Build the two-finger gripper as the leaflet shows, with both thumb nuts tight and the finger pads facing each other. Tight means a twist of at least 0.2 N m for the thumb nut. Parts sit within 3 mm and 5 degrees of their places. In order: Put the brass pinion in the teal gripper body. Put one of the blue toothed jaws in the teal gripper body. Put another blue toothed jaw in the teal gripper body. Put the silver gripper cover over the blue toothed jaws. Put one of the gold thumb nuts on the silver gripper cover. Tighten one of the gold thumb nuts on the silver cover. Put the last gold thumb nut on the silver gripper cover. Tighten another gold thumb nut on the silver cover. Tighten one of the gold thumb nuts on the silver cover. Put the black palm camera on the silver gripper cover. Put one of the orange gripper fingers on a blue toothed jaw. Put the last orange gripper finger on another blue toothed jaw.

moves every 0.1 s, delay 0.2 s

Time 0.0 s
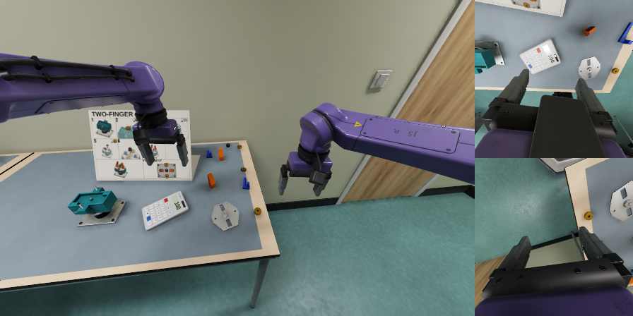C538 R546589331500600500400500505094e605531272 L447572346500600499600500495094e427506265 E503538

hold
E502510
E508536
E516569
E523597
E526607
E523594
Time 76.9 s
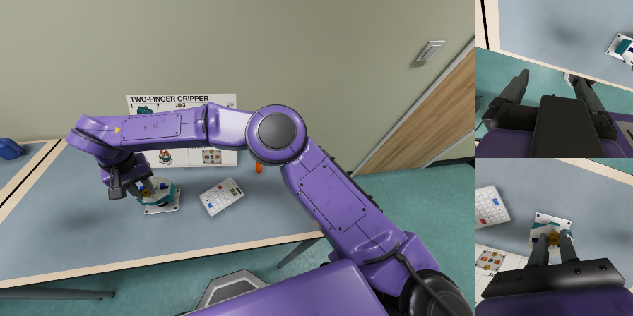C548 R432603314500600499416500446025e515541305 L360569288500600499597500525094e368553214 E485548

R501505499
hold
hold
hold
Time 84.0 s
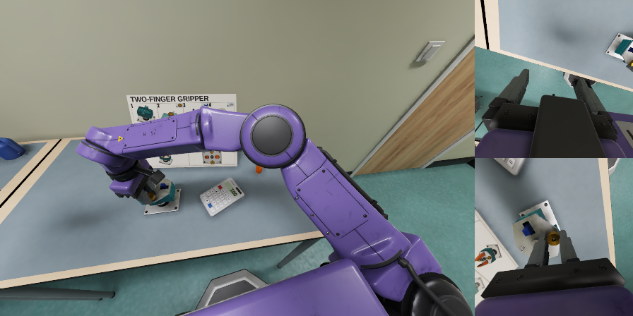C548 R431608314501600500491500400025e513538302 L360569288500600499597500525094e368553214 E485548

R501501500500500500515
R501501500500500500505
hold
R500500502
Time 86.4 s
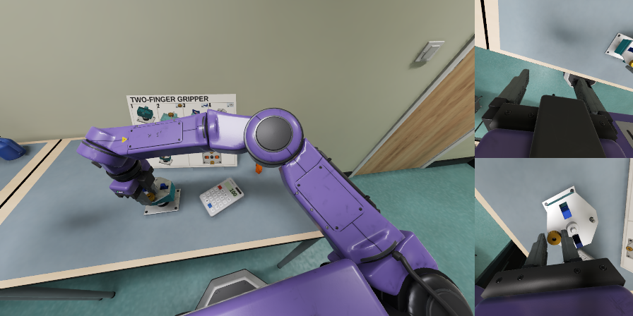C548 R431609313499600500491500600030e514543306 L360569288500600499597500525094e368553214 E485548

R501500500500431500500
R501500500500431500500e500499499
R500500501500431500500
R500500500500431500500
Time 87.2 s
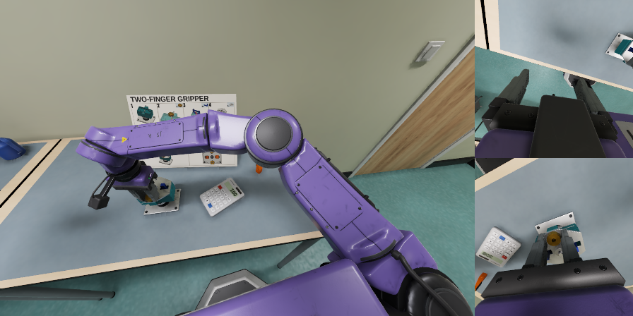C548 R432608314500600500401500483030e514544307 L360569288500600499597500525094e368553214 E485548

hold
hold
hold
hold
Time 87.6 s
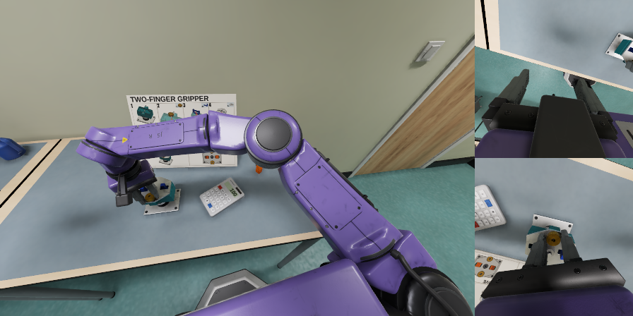C548 R431609314500600499416500446030e514544307 L360569288500600499597500525094e368553214 E485548

hold
R501499501500500500470
hold
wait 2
R500499500500504500500
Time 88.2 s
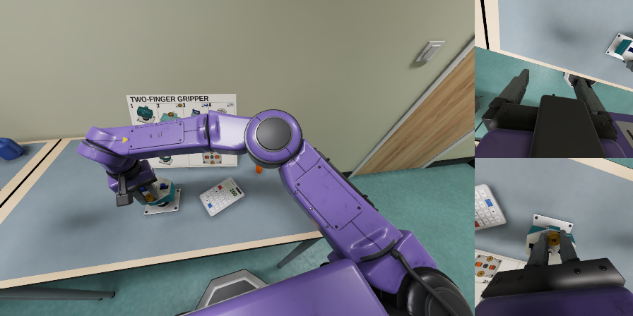C548 R432608314500600500416500446025e515544307 L360569288500600499597500525094e368553214 E485548

R500499500500523500500
R500499500500545500500
R501499500500562500500
R501499500500568500500e500496498
R501499500500569500500
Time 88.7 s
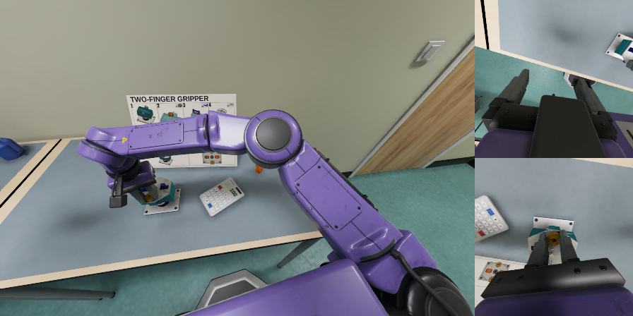C548 R432609314500600500403500475025e514544307 L360569288500600499597500525094e368553214 E485548

R501499500500569500500
R501499500500569500500
R501499500500569500500
R501499500500569500500
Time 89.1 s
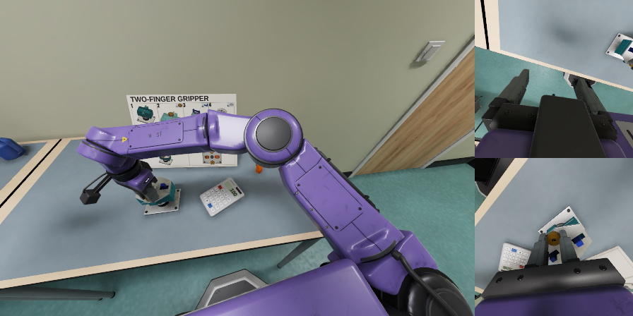C548 R432608313500600500416500554025e514543306 L360569288500600499597500525094e368553214 E485548

R501499500500569500500
R501499500500569500500e500496498
R501499500500569500500
R501499500500569500500
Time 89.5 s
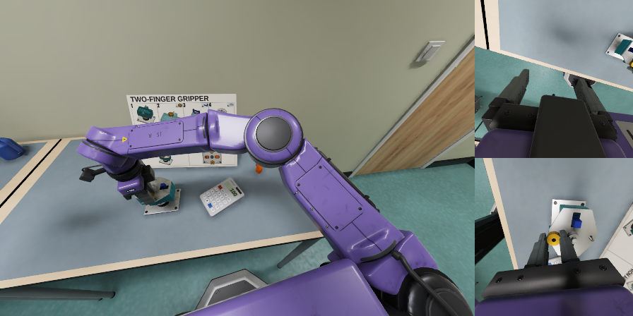C548 R432609313499600500483500598025e515543306 L360569288500600499597500525094e368553214 E485548

R501499500500569500500
R501499500500569500500
R500499500500569500500
R500499500500569500500e498496496
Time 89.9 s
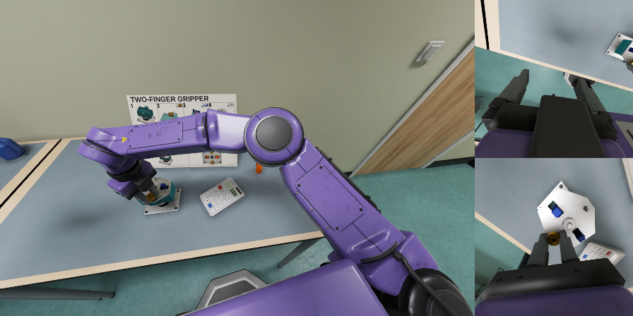C548 R431609313499600500561500579025e515542306 L360569288500600499597500525094e368553214 E485548

R500499500500569500500
R500499500500569500500
R500499500500569500500
R501499500500569500500
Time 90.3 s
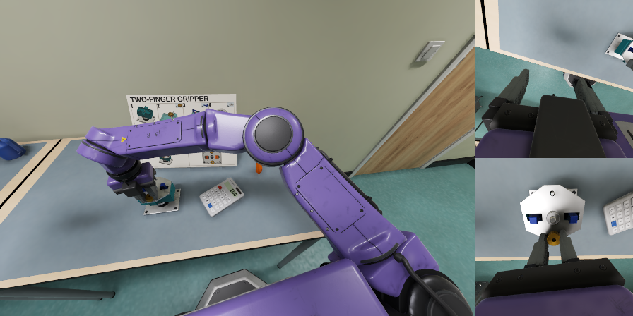C548 R431609313500600501600500509025e514541305 L360569288500600499597500525094e368553214 E485548

R501499500500569500500
R500499500500569500500e499495496
R500499500500569500500
R500499500500569500500
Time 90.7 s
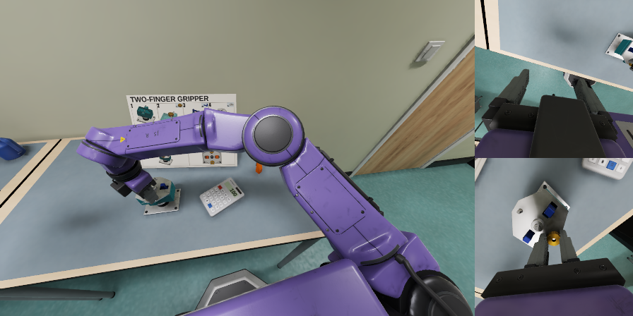C548 R431609314500600500574500433025e514540304 L360569288500600499597500525094e368553214 E485548

R500499500500565500500
R500499500500546500500
hold
R500499500500507500500
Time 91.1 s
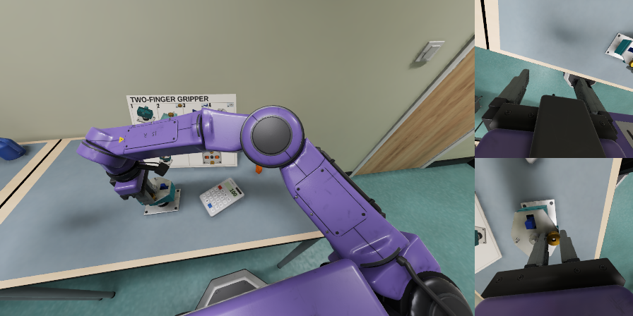C548 R431609314501600500503500400025e513539303 L360569288500600499597500525094e368553214 E485548

hold
hold
R500499500500500500514
R500499500500500500505
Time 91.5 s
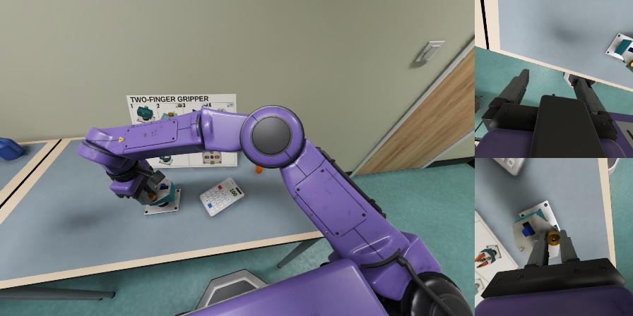C548 R431609314501600500491500400025e513539303 L360569288500600499597500525094e368553214 E485548

hold
hold
hold
R501499500
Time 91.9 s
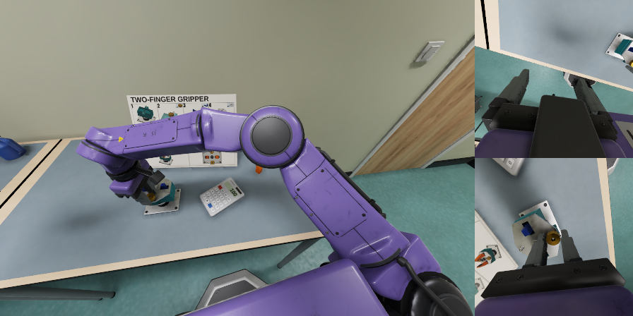C548 R431609314501600500491500400030e513539303 L360569288500600499597500525094e368553214 E485548

R501499499500496500500
R501499500500477500500
R500499500500455500500
R500499500500438500500
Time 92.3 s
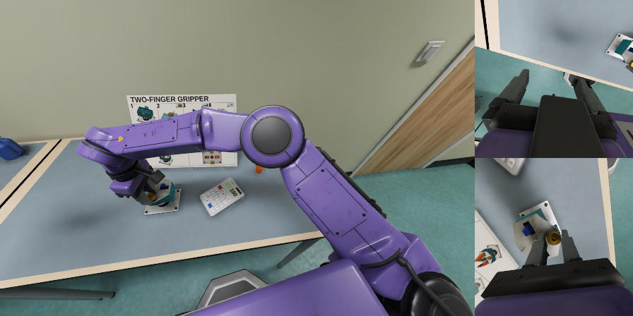C548 R431608314501600500493500400030e513539303 L360569288500600499597500525094e368553214 E485548

R500499500500432500500
R500500500500431500500
R501500500500431500500e501501501
R500500500500431500500
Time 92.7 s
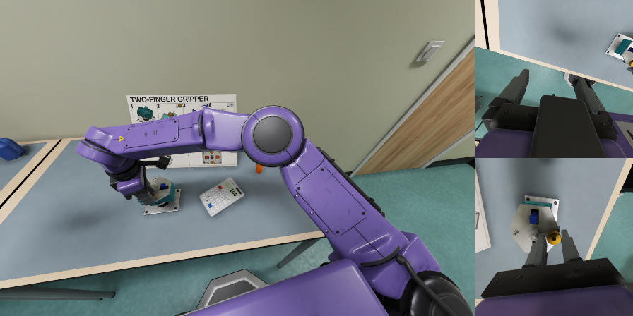C548 R431608314501600500560500420030e514541304 L360569288500600499597500525094e368553214 E485548

R501500500500431500500
R500500500500431500500
R500500500500431500500
R500500500500431500500
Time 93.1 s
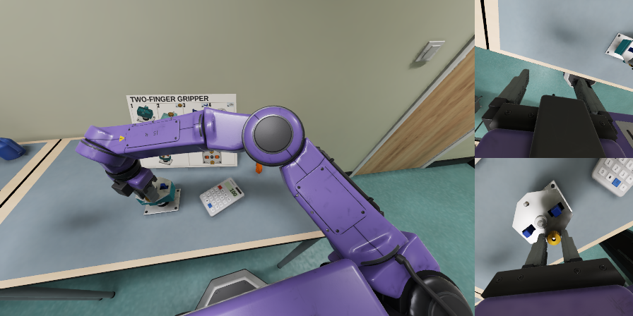C548 R431608313500600500599500490030e514541305 L360569288500600499597500525094e368553214 E485548

R500500500500431500500
R500500500500431500500
R500500500500431500500
R500500500500431500500
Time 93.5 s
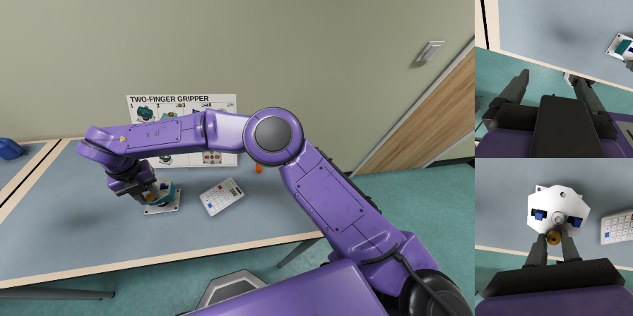C548 R431608313500600501575499566030e514542306 L360569288500600499597500525094e368553214 E485548

R500500500499431500500
R500500500499431500500e500499500
R500500500500431500500
R501499500500431500500
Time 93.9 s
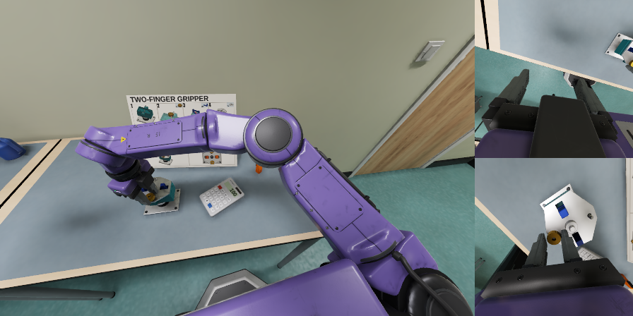C548 R431608313500600500502500600030e514543306 L360569288500600499597500525094e368553214 E485548

R500499499500431500500
R500499500499432500500
R500501501500431500500
R500501501500431500500
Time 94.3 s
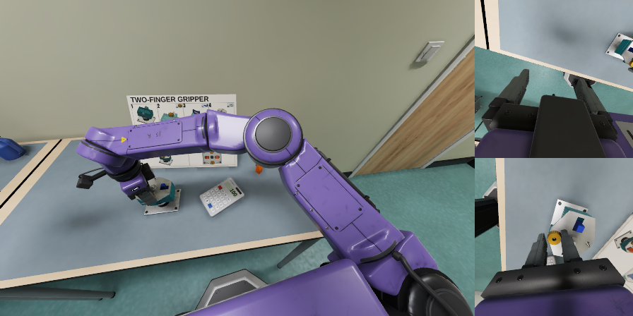C548 R432608313500600500428500569030e514543306 L360569288500600499597500525094e368553214 E485548

R501500500500431500500
R501499500500432500500
R501500500500435500500
R500500500500454500500
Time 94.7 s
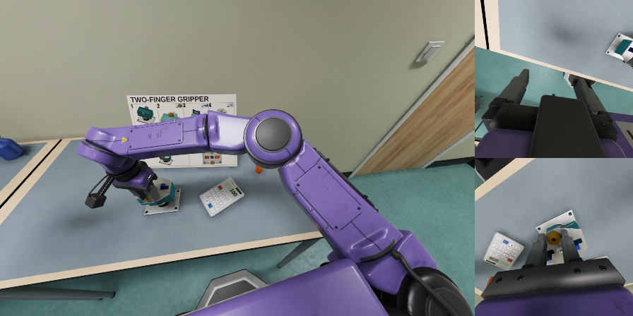C548 R432608314500600500400500494030e514544307 L360569288500600499597500525094e368553214 E485548

R500500500500476500500
hold
hold
hold
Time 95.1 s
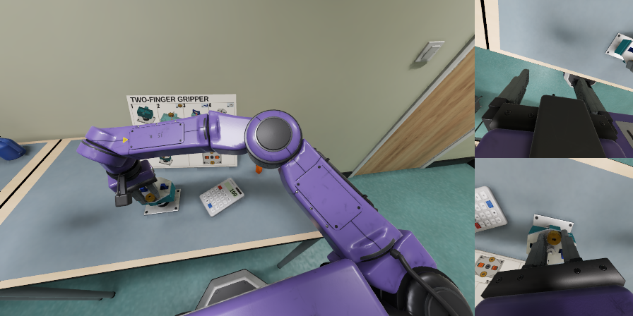C548 R432608314500600500416500446030e515544307 L360569288500600499597500525094e368553214 E485548

R500501500
R500501500500500500470
hold
hold
hold
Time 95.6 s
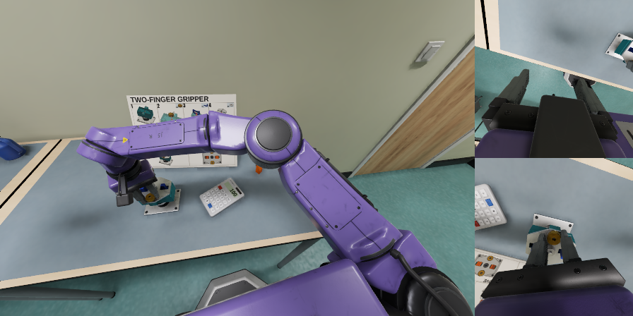C548 R431609314500600500416500446025e514544307 L360569288500600499597500525094e368553214 E485548

R500501500500504500500
R501501500500523500500
R501500499500545500500e499498497
R500500499499562500500
R500500499499568500500
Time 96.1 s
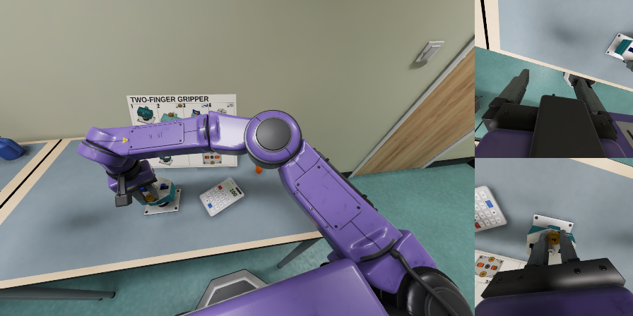C548 R431609314500600500410500457025e514544307 L360569288500600499597500525094e368553214 E485548

R500500499500569500500
R500500499500569500500
R500500499500569500500
R500500500500569500500
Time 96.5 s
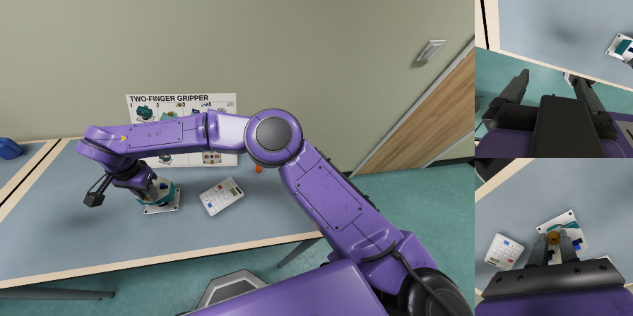C548 R432608313500600500406500535025e514543306 L360568288500600499597500525094e368553214 E485548

R500500500500569500500e500496499
R500500500500569500500
R500500500500569500500
R500500500500569500500
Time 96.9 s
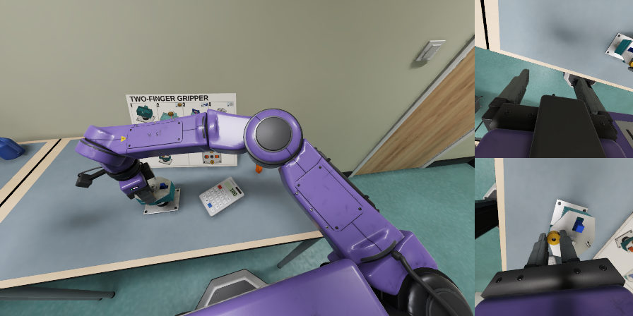C548 R432608313500600500463500593025e514543306 L360568288500600499597500525094e368553214 E485548

R500500500500569500500
R500500500500569500500
R500500500500569500500e500496497
R500500500500569500500
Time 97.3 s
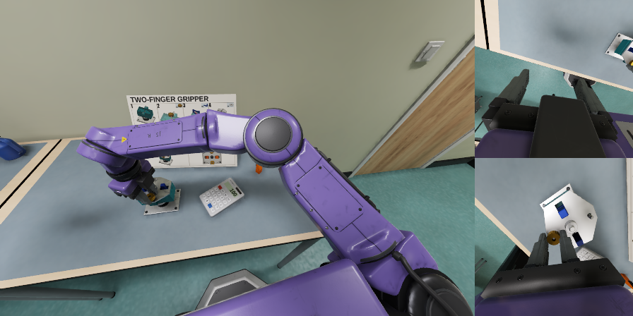C548 R431609313500600500543500590025e514543306 L360569288500600499597500525094e368553214 E485548

R500500500500569500500
R500500500500569500500
R501500500500569500500
R501500500500569500500
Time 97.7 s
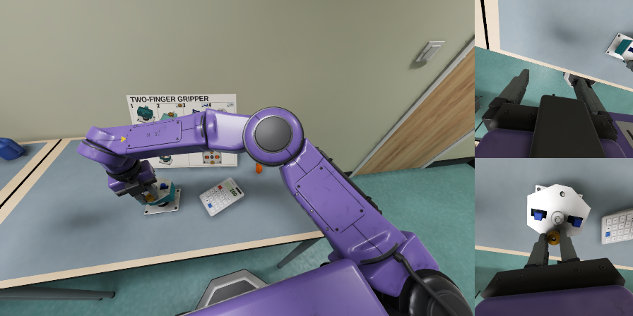C548 R431608313500600500596500530025e514542305 L360569288500600499597500525094e368553214 E485548

R501500500500569500500
R501500500500569500500
R501499500500569500500e498495495
R501499500500569500500
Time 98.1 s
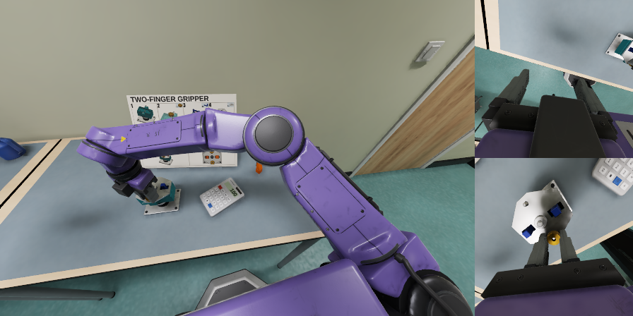C548 R431609313500600500586500450025e514541305 L360569288500600499597500525094e368553214 E485548

R501499500500569500500
R501500500500565500500
R501499500500546500500
R501499499500524499500
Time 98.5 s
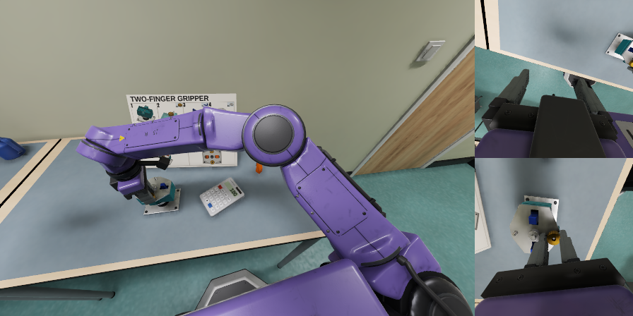C548 R431608314500600500522500402025e514539303 L360568288500600499597500525094e368553214 E485548

hold
hold
R501499499500500500500
hold
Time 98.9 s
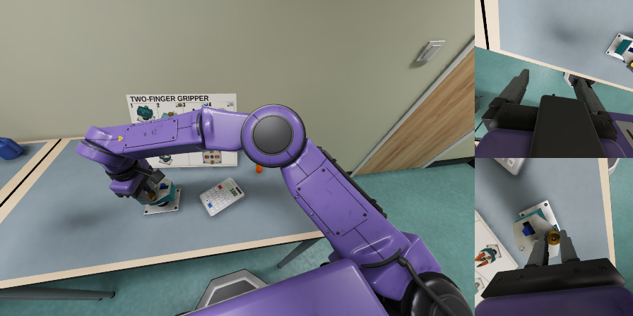C548 R431608314501600500491500400025e513539303 L360568288500600499597500525094e368553214 E485548

hold
R501499499500500500514
R501499499500500500505
R501500502
R501500502
R501500501500496500500
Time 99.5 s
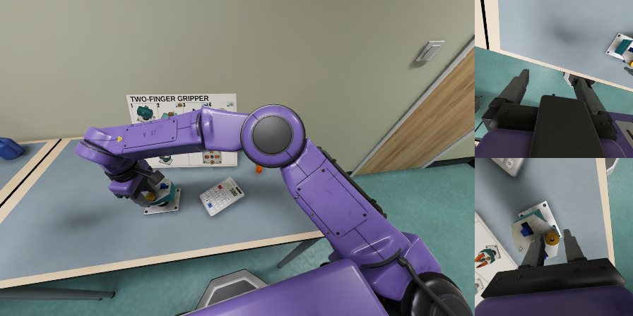C548 R431608314501600500491500400030e513539303 L360568288500600499597500525094e368553214 E485548

R501499500500477500500
R500499500500454500500
R500500500500438500500
R500500501500432500500
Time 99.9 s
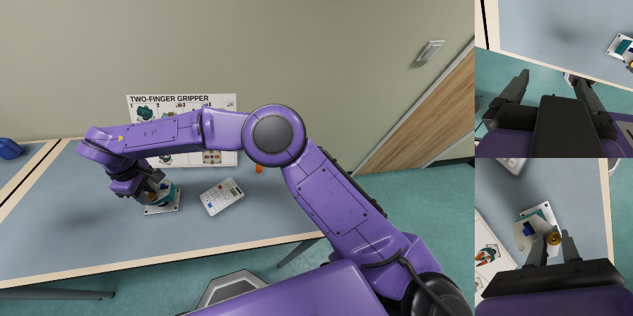C548 R431608314501600500505500400030e514539303 L360568288500600499597500525094e368553214 E485548

R500500500500431500500
R500499500500431500500
R497500500500429501500e500500501
R498502500500429500500
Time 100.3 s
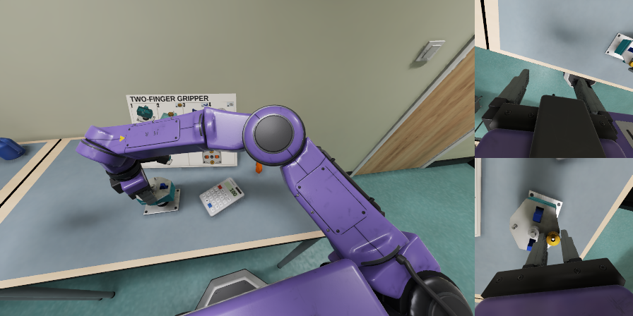C548 R431608314501600500567499425029e514540304 L360568288500600499597500525094e368553214 E485548

R500500500500430500500
R501499500500431500500
R501499500499431500500
R500500500500431500500
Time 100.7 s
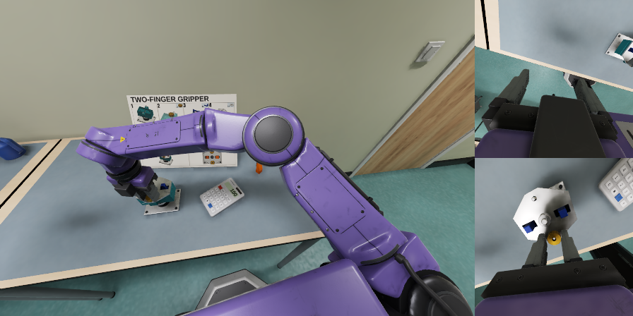C548 R431608313500600501599500510030e514541305 L360569288500600499597500525094e368553214 E485548

R500500500500431500500
R500500500500431500500
R501499500500431500500
R501500500500431500500
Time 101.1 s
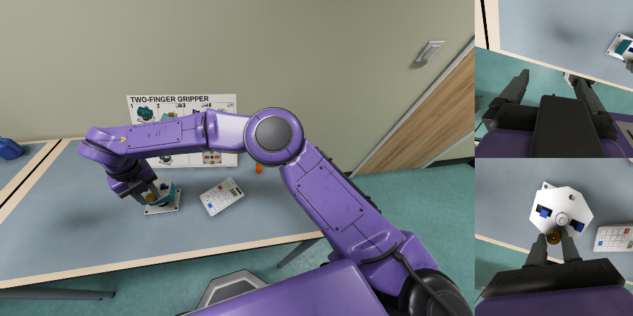C548 R431608313500600501560500580030e514542306 L360569288500600499597500525094e368553214 E485548

R500500500500431500500
R500500501500431500500
R500500500499431500500
R500500500499431500500e500500499
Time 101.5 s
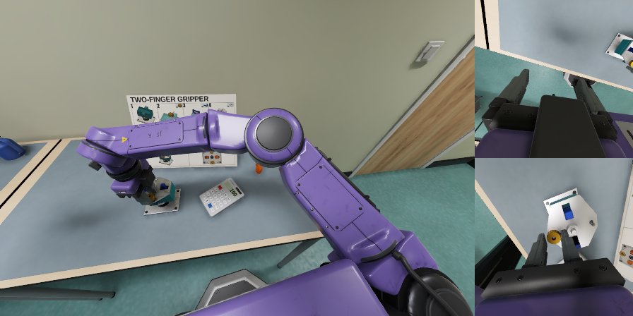C548 R432608313500600500482499598030e514543306 L360569288500600499597500525094e368553214 E485548

R500500500500431500500
R500500500500431500500
R500500500500431500500
R500500500500431500500
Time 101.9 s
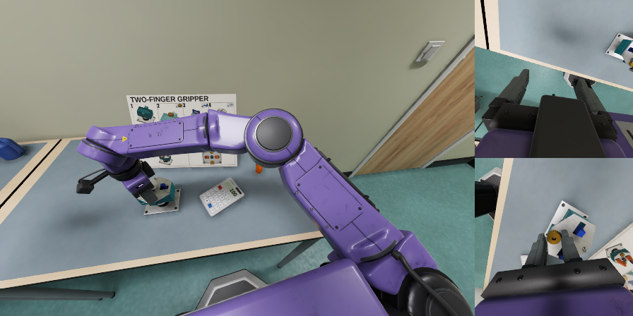C548 R432608313500600500415500553030e514543306 L360569288500600499597500525094e368553214 E485548

R500500500500431500500
R500500500500435500500
R500500500500454500500
R500500500500476500500
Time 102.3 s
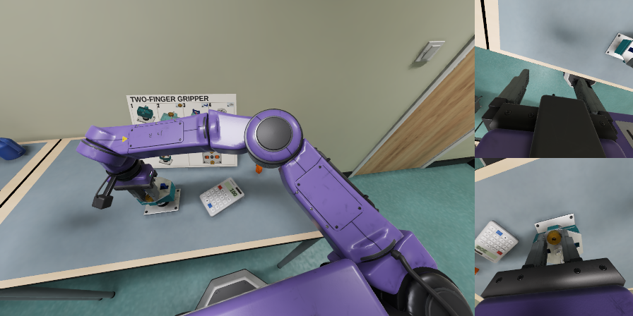C548 R432608314500600499401500483030e515544307 L360569288500600499597500525094e368553214 E485548

hold
hold
hold
R501501499
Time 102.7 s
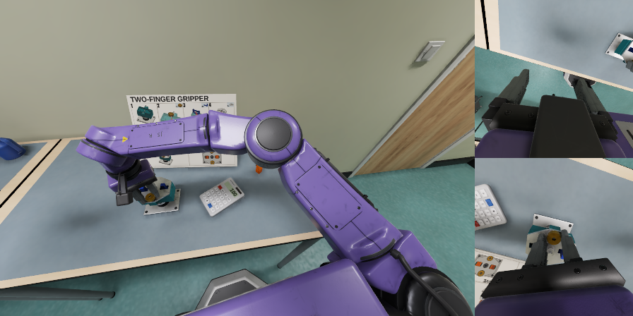C548 R432608314500600499416500445030e514544307 L360569288500600499597500525094e368553214 E485548

R500501499500500500470
hold
R500501500
hold
R500501500500504500500
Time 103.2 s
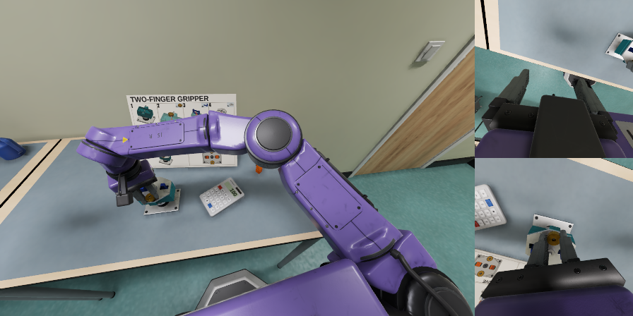C548 R431608314500600499416500445025e514544307 L360569288500600499597500525094e368553214 E485548

R500500500500523500500
R500500500500546500500
R500500500500562500500e499497498
R500500500500568500500
